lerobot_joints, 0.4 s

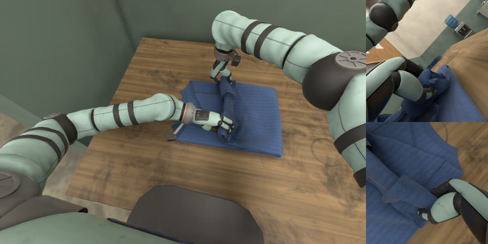R joints 97 13 -87 41 124 -95 -17, 583 -26 49, 3 -64 -77, -4 77 -64, 4, tips 14 33 103, 18 49 105, 4 50 104. L joints 42 43 -55 111 113 -30 -50, 386 -37 49, 3 -64 -77, -4 77 -64, 9, tips 13 -32 103, 18 -53 105, 4 -55 105. Torso joints 209. Base. Head 14 52. Camera 151 19 512, 45 15 -88, 24 -97 -4
{"right_j1.pos": 96.5, "right_j2.pos": 12.6, "right_j3.pos": -86.8, "right_j4.pos": 40.6, "right_j5.pos": 123.8, "right_j6.pos": -95.3, "right_j7.pos": -16.9, "right_grip.pos": 5, "right_thumb_x.pos": 14.1, "right_thumb_y.pos": 32.8, "right_thumb_z.pos": 103.4, "right_index_x.pos": 17.5, "right_index_y.pos": 49.3, "right_index_z.pos": 104.9, "right_middle_x.pos": 3.9, "right_middle_y.pos": 50.2, "right_middle_z.pos": 104.2, "left_j1.pos": 42.3, "left_j2.pos": 42.7, "left_j3.pos": -54.7, "left_j4.pos": 110.9, "left_j5.pos": 113.2, "left_j6.pos": -29.9, "left_j7.pos": -50.1, "left_grip.pos": 11, "left_thumb_x.pos": 13.3, "left_thumb_y.pos": -32.2, "left_thumb_z.pos": 102.7, "left_index_x.pos": 17.6, "left_index_y.pos": -52.9, "left_index_z.pos": 105.2, "left_middle_x.pos": 3.9, "left_middle_y.pos": -54.9, "left_middle_z.pos": 104.7, "t1.pos": 208.9, "forward.pos": 0.0, "left.pos": 0.0, "turn_left.pos": 0.0, "pan.pos": 13.9, "tilt.pos": 52.0}

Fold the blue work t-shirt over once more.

{"right_j1.pos": 96.4, "right_j2.pos": 12.2, "right_j3.pos": -86.8, "right_j4.pos": 40.3, "right_j5.pos": 123.6, "right_j6.pos": -95.1, "right_j7.pos": -17.1, "right_grip.pos": 0, "right_thumb_x.pos": 14.8, "right_thumb_y.pos": 46.3, "right_thumb_z.pos": 97.9, "right_index_x.pos": 17.0, "right_index_y.pos": 39.7, "right_index_z.pos": 101.5, "right_middle_x.pos": 3.9, "right_middle_y.pos": 46.6, "right_middle_z.pos": 102.6, "left_j1.pos": 42.0, "left_j2.pos": 42.7, "left_j3.pos": -54.5, "left_j4.pos": 110.8, "left_j5.pos": 113.6, "left_j6.pos": -30.2, "left_j7.pos": -50.6, "left_grip.pos": 0, "left_thumb_x.pos": 14.1, "left_thumb_y.pos": -43.6, "left_thumb_z.pos": 98.9, "left_index_x.pos": 17.0, "left_index_y.pos": -41.3, "left_index_z.pos": 100.8, "left_middle_x.pos": 4.0, "left_middle_y.pos": -50.7, "left_middle_z.pos": 103.2, "t1.pos": 208.9, "forward.pos": -0.1, "left.pos": 0.2, "turn_left.pos": 0.0, "pan.pos": 13.9, "tilt.pos": 52.0}
